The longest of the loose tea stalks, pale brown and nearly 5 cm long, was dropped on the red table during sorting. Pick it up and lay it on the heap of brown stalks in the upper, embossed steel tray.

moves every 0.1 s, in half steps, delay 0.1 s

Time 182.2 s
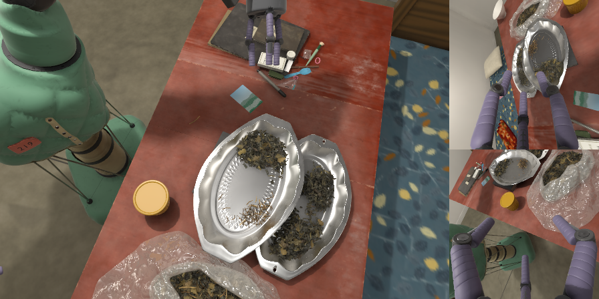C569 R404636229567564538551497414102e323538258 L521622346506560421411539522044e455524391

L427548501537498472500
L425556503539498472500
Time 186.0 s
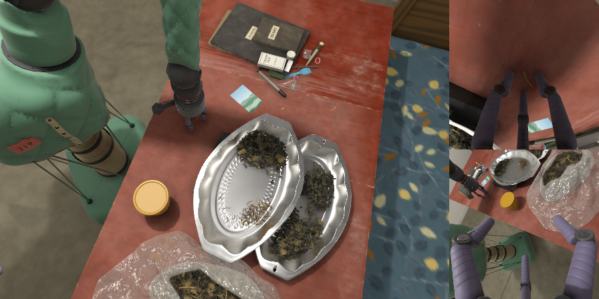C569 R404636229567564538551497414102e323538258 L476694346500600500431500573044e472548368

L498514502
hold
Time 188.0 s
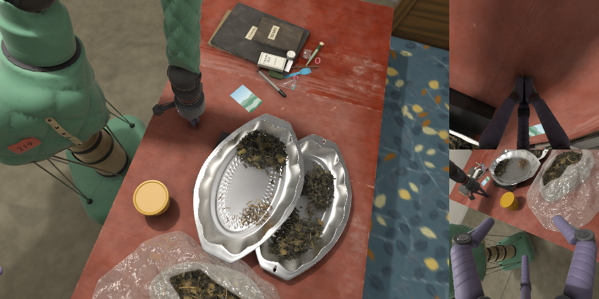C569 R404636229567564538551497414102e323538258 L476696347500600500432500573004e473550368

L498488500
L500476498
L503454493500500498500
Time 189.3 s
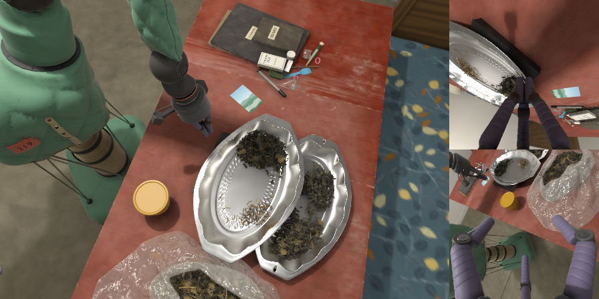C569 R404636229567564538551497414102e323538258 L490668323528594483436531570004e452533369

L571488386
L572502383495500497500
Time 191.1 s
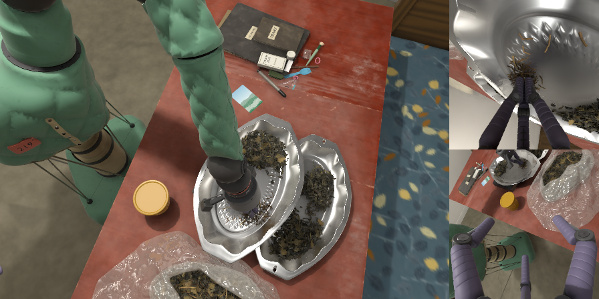C569 R404636229567564538551497414102e323538258 L520686275530593476437537568004e475559335

hold
hold
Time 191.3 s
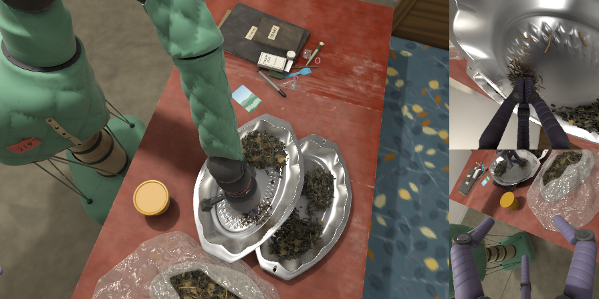C569 R404636229567564538551497414102e323538258 L520686275530593476437537568004e475559335

L498496500500500500514
L498496500500500500508
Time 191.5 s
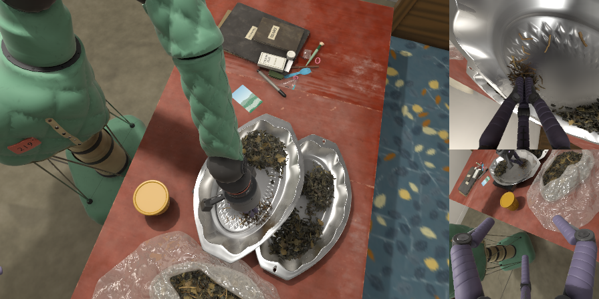C569 R404636229567564538551497414102e323538258 L520686275530593476437537568004e475559335

hold
hold
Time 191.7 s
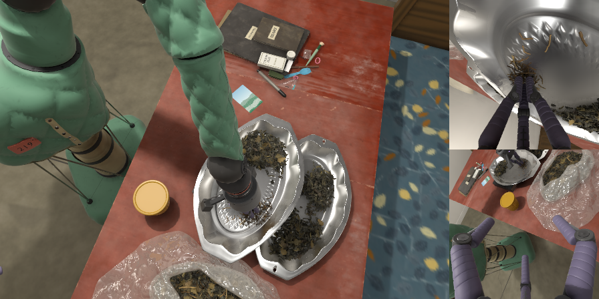C569 R404636229567564538551497414102e323538258 L520686275530593477437537569014e475559335

hold
L496490503
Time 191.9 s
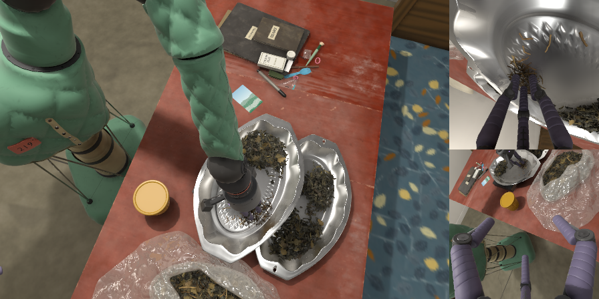C569 R404636229567564538551497414102e323538258 L520686275530593477437537569017e475559335

L495480503
L493460506
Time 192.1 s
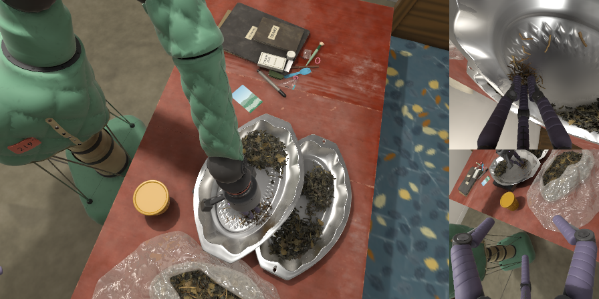C569 R404636229567564538551497414102e323538258 L519685275529593477437537568014e475559335

L489440508
L484414513
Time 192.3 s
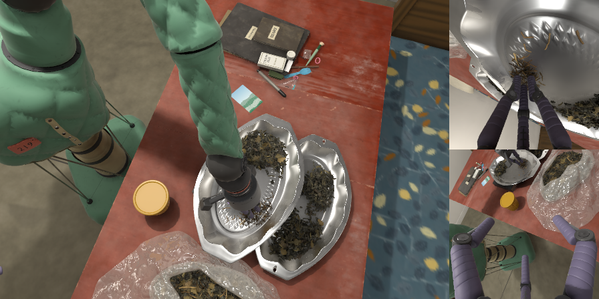C569 R404636229567564538551497414102e323538258 L519682275530593477437537568014e474557336

L483392516
L478382515
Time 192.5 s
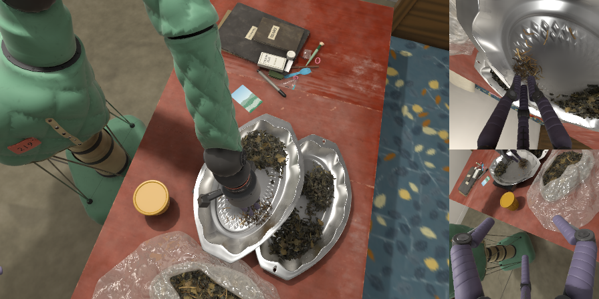C569 R404636229567564538551497414102e323538258 L518675276530593476437538568014e473552338

L478384513
L480404510
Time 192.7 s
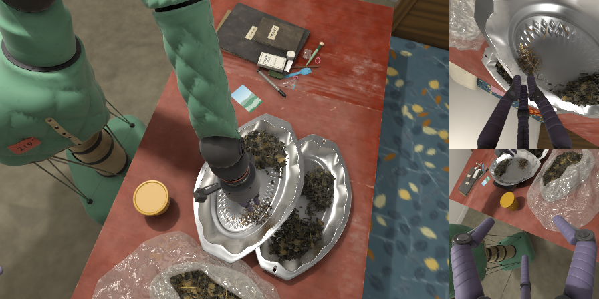C569 R404636229567564538551497414102e323538258 L517665277530592476438538568014e470544341

L483426508
L489456506
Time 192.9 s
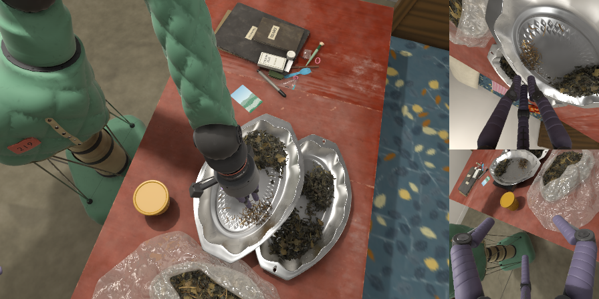C569 R404636229567564538551497414102e323538258 L515658278530592476438538568014e467538344

hold
hold
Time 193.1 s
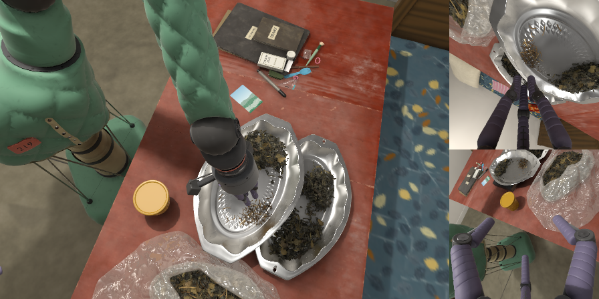C569 R404636229567564538551497414102e323538258 L514654278530593476438538568014e466535345

hold
hold
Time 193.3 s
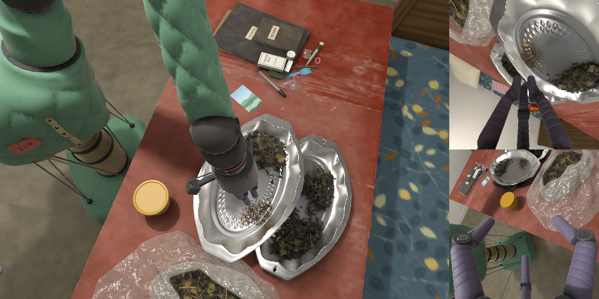C569 R404636229567564538551497414102e323538258 L514654278530593476437537568014e465534346

hold
hold
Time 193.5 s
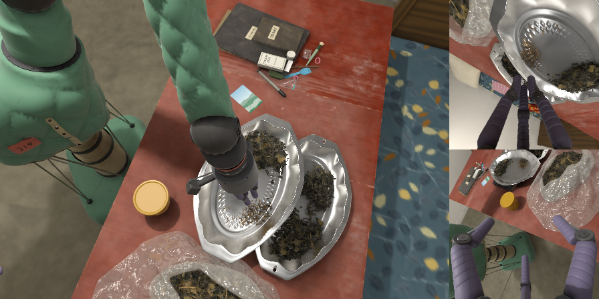C569 R404636229567564538551497414102e323538258 L514654278530593477437537568014e465534346

L498496500
hold
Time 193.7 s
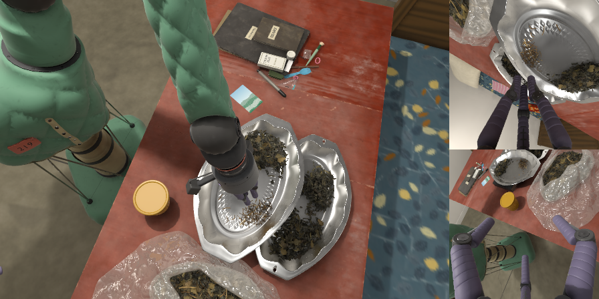C569 R404636229567564538551497414102e323538258 L514654278530593477437537568014e465534346

hold
hold
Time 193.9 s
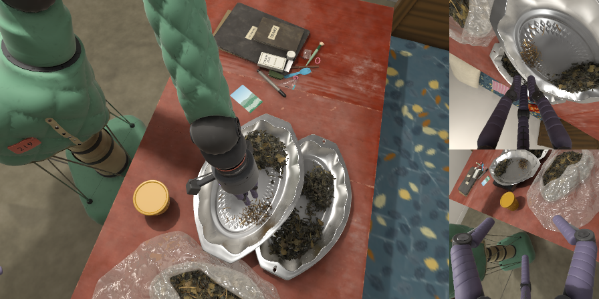C569 R404636229567564538551497414102e323538258 L514654278530593477437537568014e465534346

hold
hold
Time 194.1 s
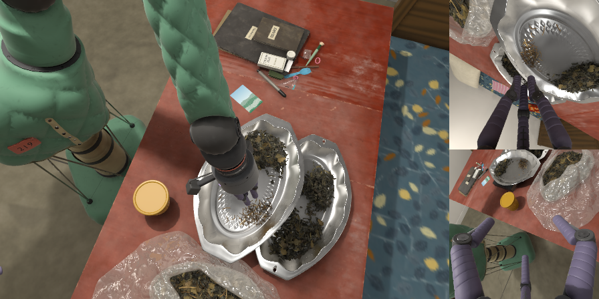C569 R404636229567564538551497414102e323538258 L514654278530593477437537568014e465534346

hold
hold
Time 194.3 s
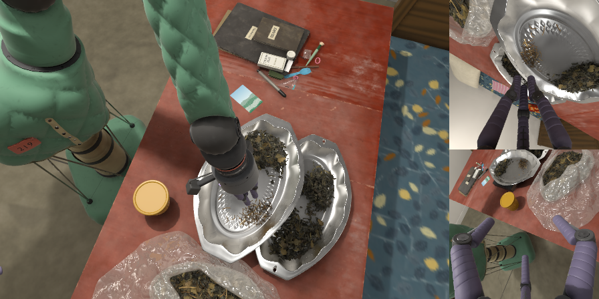C569 R404636229567564538551497414102e323538258 L514654278530593477437537568014e465534346

hold
hold
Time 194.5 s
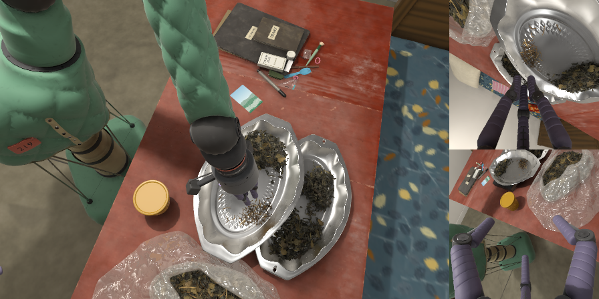C569 R404636229567564538551497414102e323538258 L514654278530593477437537568014e465534346

hold
hold
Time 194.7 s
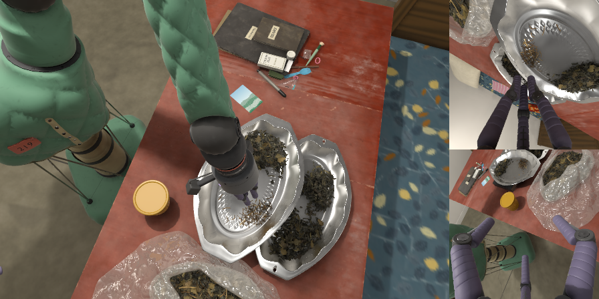C569 R404636229567564538551497414102e323538258 L514654278530593477437537568014e465534346

hold
hold
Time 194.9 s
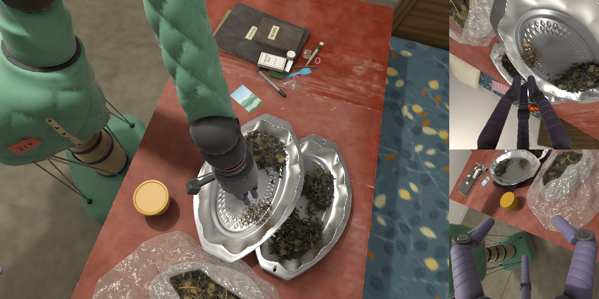C569 R404636229567564538551497414102e323538258 L514654278530593477437537568014e465534346

hold
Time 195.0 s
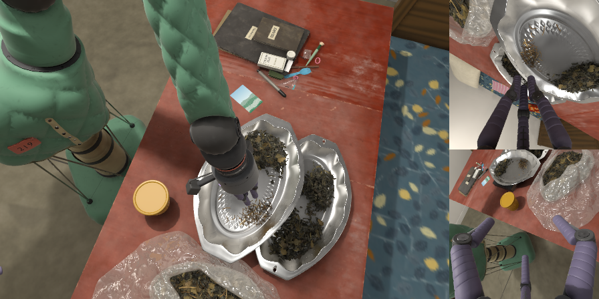C569 R404636229567564538551497414102e323538258 L514654278530593477437537568014e465534346

hold
hold
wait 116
done
